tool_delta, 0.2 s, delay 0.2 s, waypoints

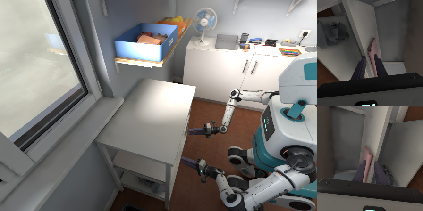R 244 1052 843, -95 28 16, 28 96 -4, 30. L 154 1050 587, -77 28 58, -22 -96 17, 30. Base. Camera 1545, -2 66 75, 100 2 0

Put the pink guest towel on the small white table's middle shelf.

R500500500500500500500 L500500500500500500500 B500500500
